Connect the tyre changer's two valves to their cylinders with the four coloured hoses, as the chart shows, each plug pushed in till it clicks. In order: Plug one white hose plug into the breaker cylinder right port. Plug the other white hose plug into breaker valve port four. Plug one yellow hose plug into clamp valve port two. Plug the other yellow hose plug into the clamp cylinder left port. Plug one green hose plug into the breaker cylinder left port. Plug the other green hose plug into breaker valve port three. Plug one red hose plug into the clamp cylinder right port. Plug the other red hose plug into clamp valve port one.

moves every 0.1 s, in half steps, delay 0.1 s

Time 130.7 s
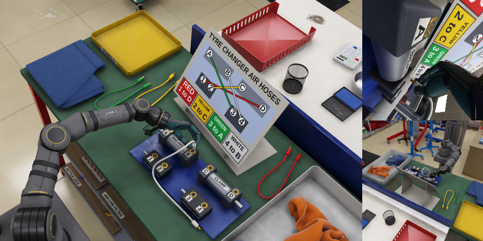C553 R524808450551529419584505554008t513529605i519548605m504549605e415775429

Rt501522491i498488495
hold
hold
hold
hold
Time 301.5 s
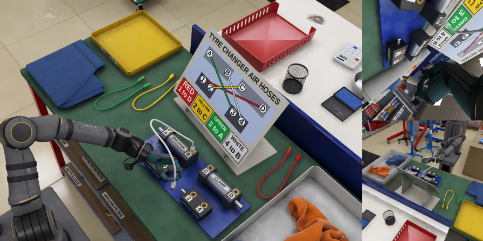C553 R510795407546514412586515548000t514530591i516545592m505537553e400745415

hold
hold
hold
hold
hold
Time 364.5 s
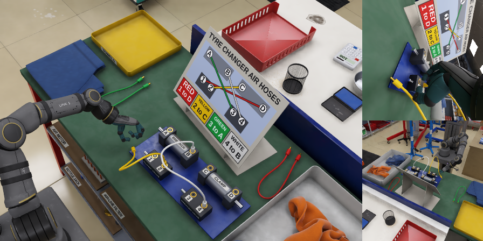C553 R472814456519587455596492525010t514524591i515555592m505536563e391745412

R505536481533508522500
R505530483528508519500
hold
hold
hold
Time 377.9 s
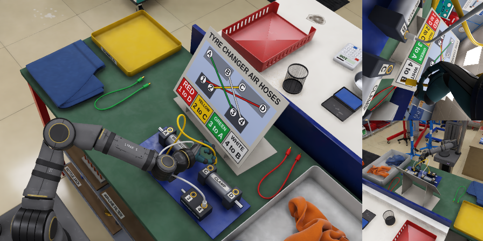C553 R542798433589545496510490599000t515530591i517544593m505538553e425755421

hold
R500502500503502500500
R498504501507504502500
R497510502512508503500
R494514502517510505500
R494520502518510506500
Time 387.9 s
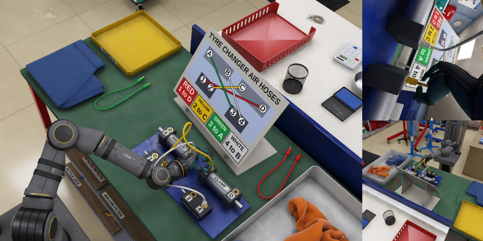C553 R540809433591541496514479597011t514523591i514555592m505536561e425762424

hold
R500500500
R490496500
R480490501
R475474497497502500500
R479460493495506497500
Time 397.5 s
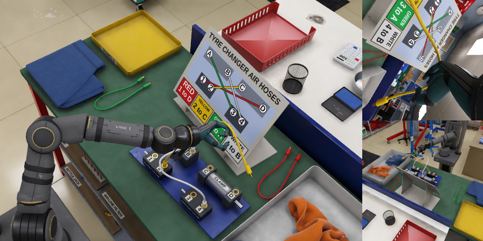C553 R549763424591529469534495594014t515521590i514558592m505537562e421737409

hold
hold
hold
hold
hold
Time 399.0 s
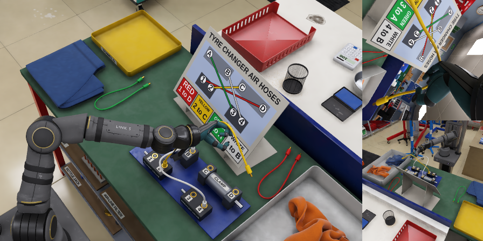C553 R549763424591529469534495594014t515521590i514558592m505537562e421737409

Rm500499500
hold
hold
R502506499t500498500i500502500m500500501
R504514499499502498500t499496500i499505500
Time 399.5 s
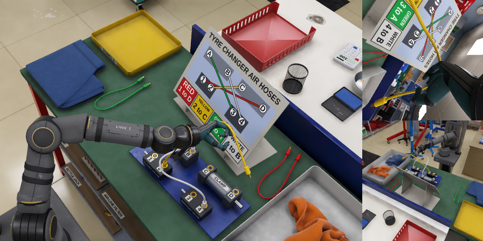C553 R549763424591529469534495594014t515521590i514558592m505536562e421737409

R507526499499504496500
R508536501499504496500i500502500
R507544502499504493500
R504546502498504491500m500500499
R502548503497504490500
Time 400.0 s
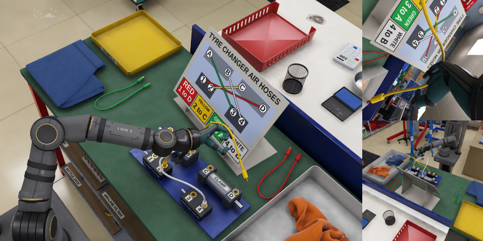C553 R550768424591526467536495593020t514517590i514562592m505536563e421743414

R501546504496504488500
R500540503497504490500
R498530501495504491500
R499520498498502494500
Rm500501500
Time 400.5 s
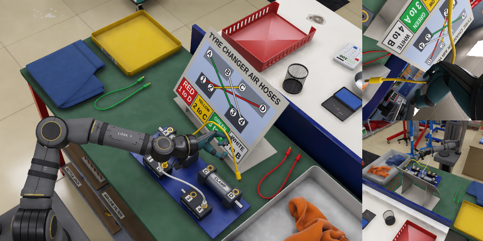C553 R550776425591519464538495592020t514517590i514562592m505536562e420757423

hold
R502500499
hold
hold
hold
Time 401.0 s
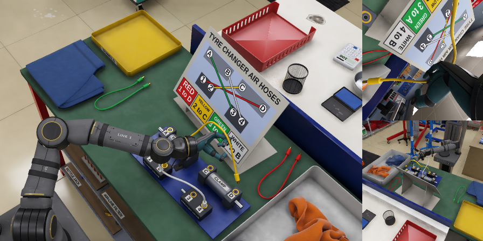C553 R550777425591518464538494592020t514517590i514562592m505537562e420758424

hold
Rm500499501
hold
hold
hold
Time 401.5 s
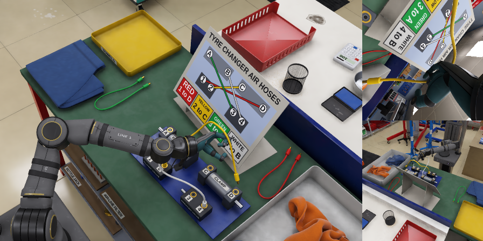C553 R550777425591518464538494592020t514517590i514562592m505536563e420758424

hold
hold
Rm500500499
hold
Rt500501500
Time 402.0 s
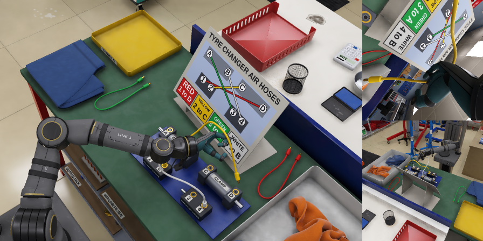C553 R550777425591518464538494592020t514517590i514562592m505536563e420758424

R502500499499500496500t500503500i500497499
R502500499498502491500t500502500i500498500
R503500498496502485500t500502500i500498500
R503498500494502479500t500499500i500500501e496554518
R504498499493502475500t500501499i500498499e498556517
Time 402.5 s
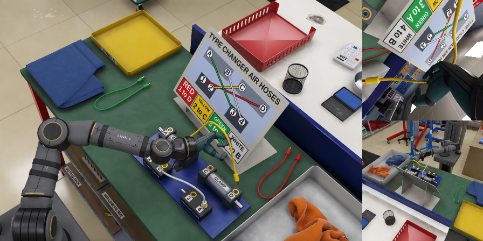C553 R550777425592513463538494592016t514519590i514560591m505536562e419762425

R504498499493502475500t500499500i500500499
R504498499495504474500i500501500e500558513
R504500499495504474500t500500501i500501501e501558512
R503500498495504474500m500501501e502554509
R503498498493502475500e505540506
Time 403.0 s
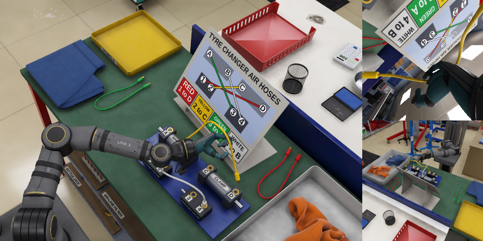C553 R550776425592496461538491592017t514519591i514560592m505536562e419773428

R503498498493502478500e505526503
R503498498496502482500e506512501
R503500498497502490500
hold
Rm500500499
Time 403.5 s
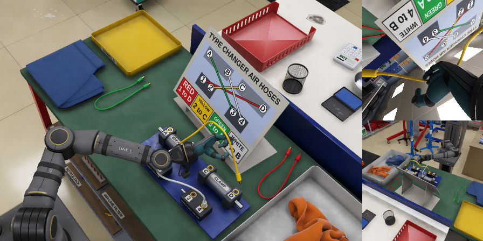C553 R551775425590483460539490592017t514519591i514560592m505537563e420778429

hold
hold
hold
Rm501499500
hold
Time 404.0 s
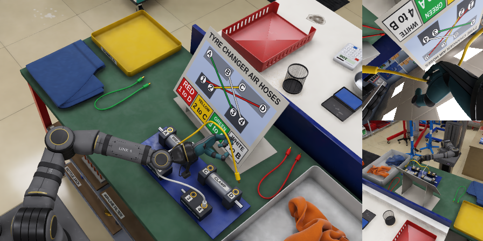C553 R551775425590483460539490592017t514519591i514560592m505537562e420778429

hold
hold
hold
Rm499500501
hold
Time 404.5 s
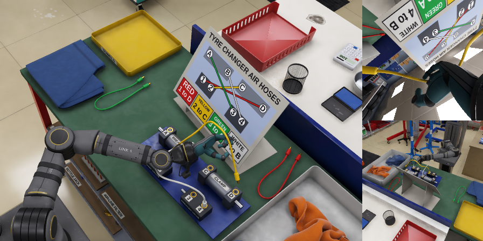C553 R551775425590483460539490592016t514519591i514560592m506536562e420778429

hold
Rm500501500
hold
hold
hold
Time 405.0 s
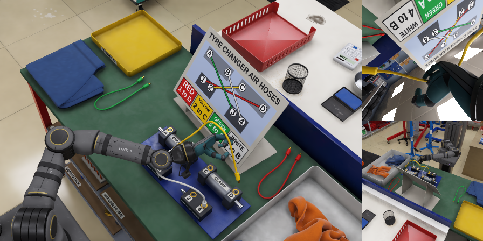C553 R551775425590483460539490592017t514519591i514560592m505537563e420778429

hold
Rt500503500i500497500
Rt501505500i501495500
Ri501495500
Ri501495500
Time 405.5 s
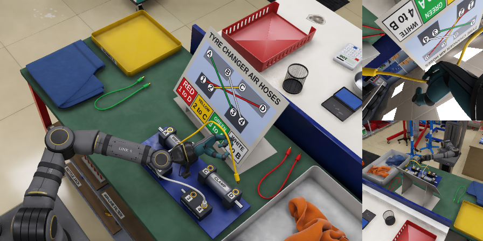C553 R551775425590483460539490592012t514522591i515557592m505537563e420778429

Ri500497500
Rt500501500
Rt500498499i500498499
Rt500501498i501496498m500500498
Rt500504500i500497500m500499500
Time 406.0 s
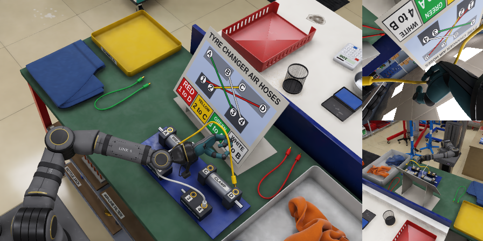C553 R551775425590483460539490592008t515524590i515552591m505537562e420778429

Ri500496500m500500501
Ri500496501m500500501
Rt500502500i501495500
Rt500503500i501495500
Rt500504500i501495500
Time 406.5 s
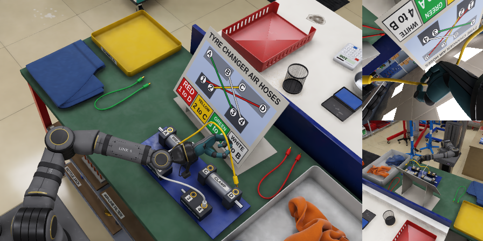C553 R551775425590483460539490592001t515528591i516547592m505536562e420778429

Rt500504500i500495499
Rt500505499i501494498
Rt500501499i500498499
Rt500504497i501496497m500500499
Rt500506496i501495496m500500497
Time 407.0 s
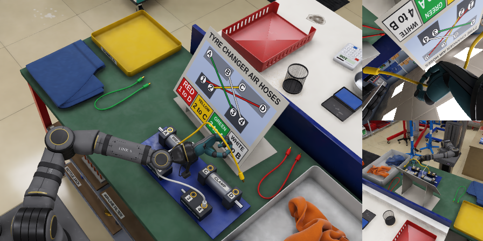C553 R551775425590483460539490592000t515529592i516545593m505536562e420778429

Rt500506497
Rm500500497
Rm500500497
hold
Rm500500497
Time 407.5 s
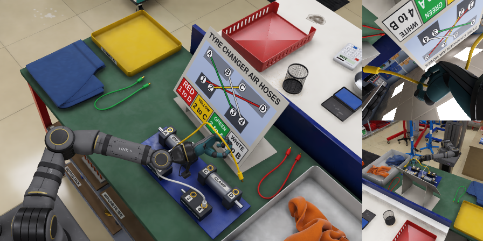C553 R551775425590483460539490592000t515530591i516545592m505537557e420778429

hold
hold
Rm500501498
Rm500501499
hold
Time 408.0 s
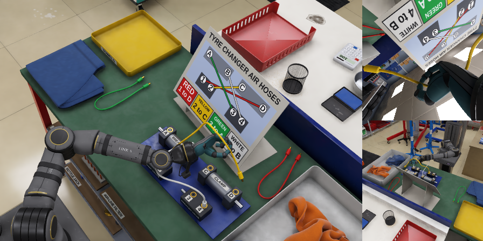C553 R551775425590483460539490592000t515530591i516545592m505537554e420778429

hold
R500492497502500506500
R499482498504498512500e497438490
R496470498507496522500
R493460498509494531500
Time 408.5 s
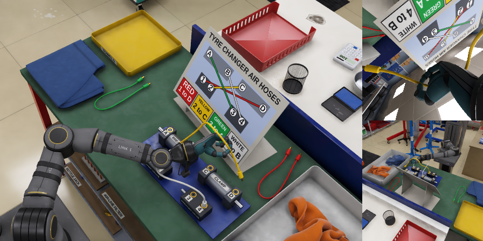C553 R551773425591488461538490592000t515530591i516545592m505537554e420771428

R492454496511494537500
R489450496511494540500
R479444493511498537500
R466442489510504535500
R450442481508508529500
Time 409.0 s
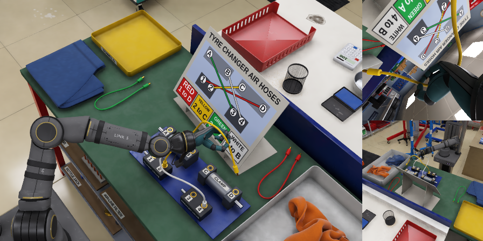C553 R548766424592511463538492592000t515530591i516545592m505538554e419748418

R436450471505514526500
R427464463505518522500
R422478460503524520500
R420488456505528516500
R418488455504532512500
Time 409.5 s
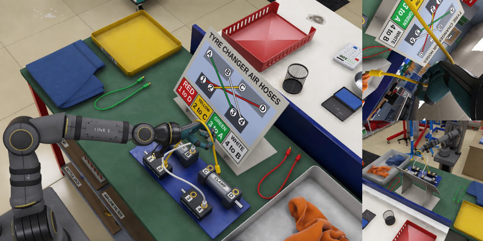C553 R533759418585525453549497587000t515530591i516545592m505538554e405733404

R417492456503534510500
R415492460505536509500
R410496467503536508500
R408498474503536508500
R406504485504534505500
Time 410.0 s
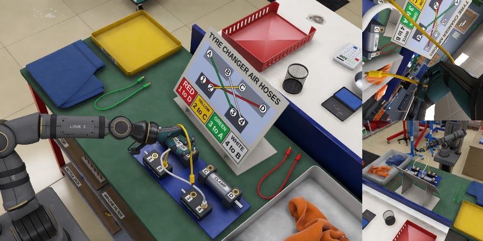C553 R518759411573529438565499576000t515530591i516545592m505538554e392737404

R408510494504532505500
R408518503505530503500
R409526511505530503500
R412532521504528502500
R418536529504528502500
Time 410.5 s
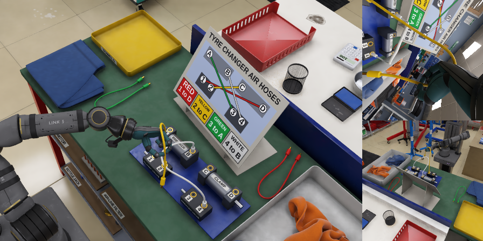C553 R498763410557533424580500560000t515530591i516544592m505538554e376748405

R423540538504526502500
R429542546504522502500
R434546552504520502500
R439548556504518502500
R443552557505516503500
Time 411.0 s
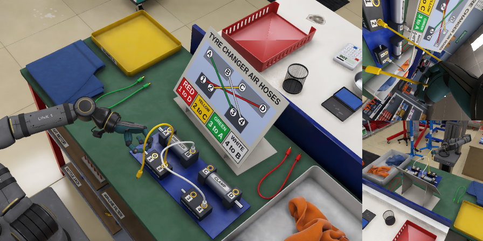C553 R484770418546535418587499548000t515530591i517545592m505538554e371755407

R449552555505516503500
R460546549502514503500
R471536541502510503500
R483524526
hold
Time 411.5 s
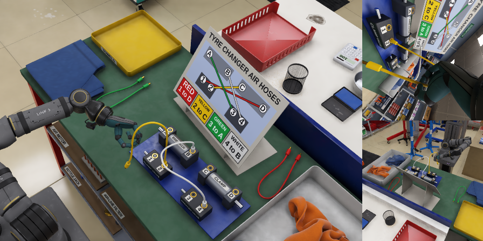C553 R475779428537537415592500540000t515530591i517545592m505538554e370762410

hold
hold
hold
hold
hold
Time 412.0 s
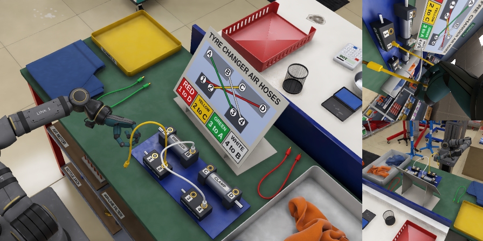C553 R474780429537538415592500540000t515530591i517545592m505538554e371762410

hold
R502510499502500499500e499498498
R503522500502500496500e499498498
R504540499502498496500e496498498
R506554501502496493500e496502498
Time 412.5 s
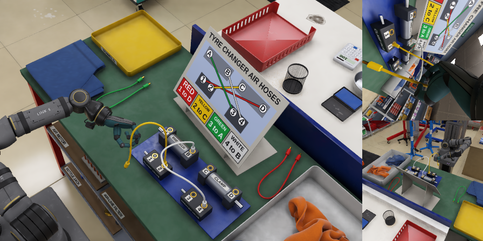C553 R474782429537538415592499540000t515530591i517545592m505538554e370762410

R507562502504494492500e496502498
R505564503504494492500e497504500
R505566503504494492500e500506503
R505566503504494492500e501508504
R505558503505496493500
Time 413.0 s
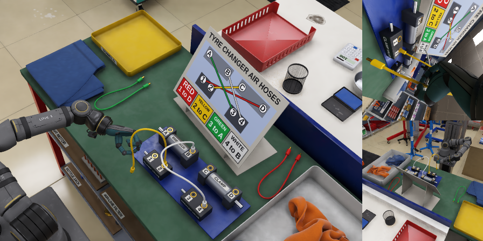C553 R475795430543537417590492543000t515530591i516545592m505538554e370763410

R504546502503496495500e502506503
R503528500
hold
hold
hold
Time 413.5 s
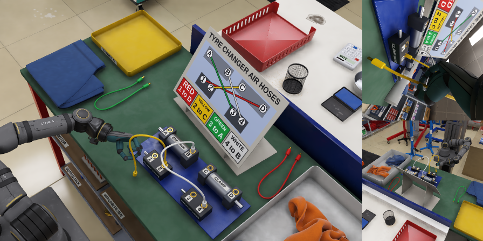C553 R476801430545537419589490544000t515530591i516545592m505538554e370764411

hold
hold
hold
hold
Rt500505498i500496498m500500501
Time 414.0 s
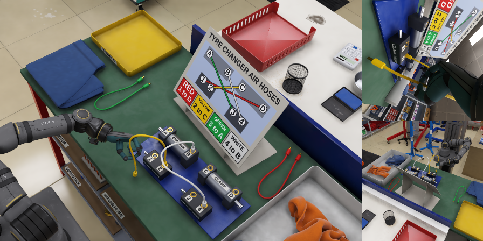C553 R476801430545537419589490544000t515530591i516545592m505538554e370764411

Rt499503499i499500499m500499504
R502504499t499501499i499503500m500500505
R502508499i500503500
R503514500t500501499i500502500m500501503
R501518502m500500502
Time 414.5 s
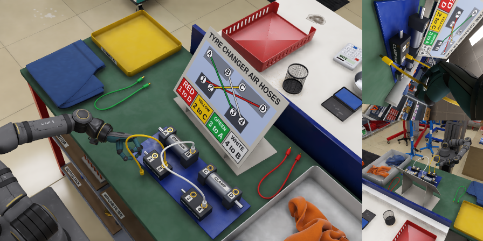C553 R475802430545537419589490544000t515530591i516548592m505537559e370764411

R501522502
R500524500t500501500m500500501e504502505
R500524500m500500501
R503522500m500500501e508492504
R503516500
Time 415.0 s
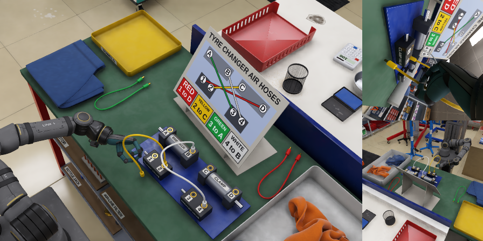C553 R475806431545537419589490544000t515531590i515549592m505537561e370765412

Rm500499501
hold
hold
hold
hold
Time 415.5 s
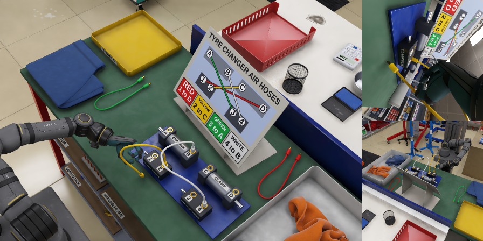C553 R475808431545537419589490544000t515531590i515549592m505536562e371765412

hold
hold
hold
hold
hold
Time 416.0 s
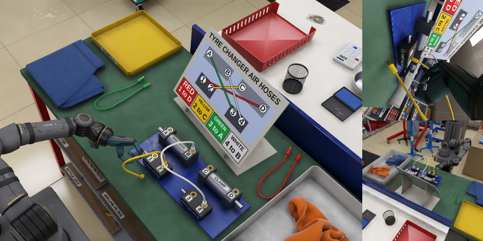C553 R475808431545537419589490544000t515531590i515549592m505536562e371765412

hold
hold
hold
hold
hold
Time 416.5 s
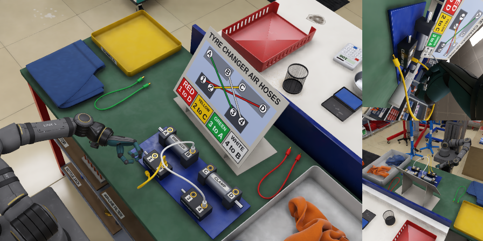C553 R475808431545537419589490544000t515531590i515549592m505536562e371765412

hold
hold
hold
hold
hold
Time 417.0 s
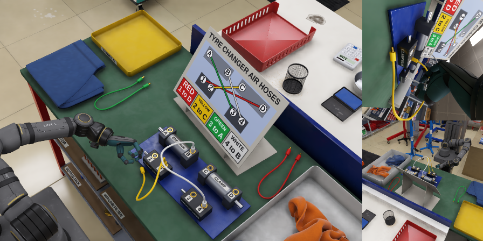C553 R475808431545537419589490544000t515531590i515549592m505536562e371765412

hold
hold
hold
hold
hold
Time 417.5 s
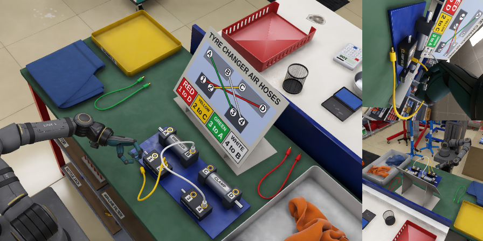C553 R475808431545537419589490544000t515531590i515549592m505536562e371765412

hold
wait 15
R504500502 B499500500
R509500505 B496500500
R515500509 B493500500
R520498512 B490500500
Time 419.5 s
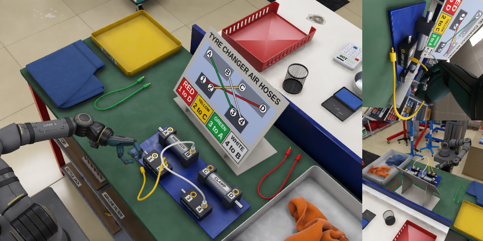C553 R475808431545537419589490544000t515531590i515549592m505536562e371765412

R524500517 B488500500
R526500520 B487500500
R530500522 B486500500
R533500522 B485500500
R533500522 B485500500
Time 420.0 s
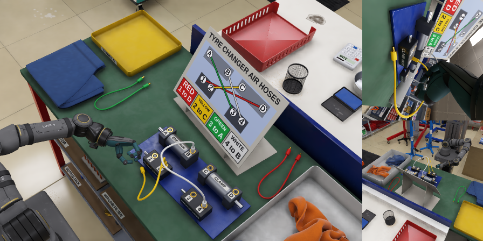C553 R475808430545537418589490544000t515531590i515549592m505536562e370766411

R530500522 B486500500
R530500522 B488500500
R525500519 B490500500
R521500514 B492500500
R515500509 B495500500
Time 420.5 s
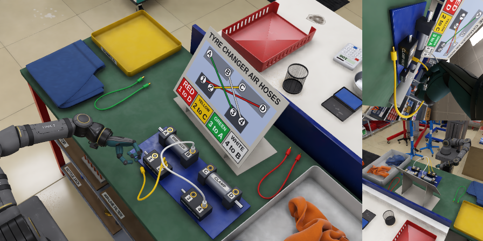C553 R475808430545537419589490544000t515531590i515549592m505536562e370767411

hold
hold
hold
hold
R502500499506498501500t500498500i500501500
R500502500514498502500t500495500i499505500
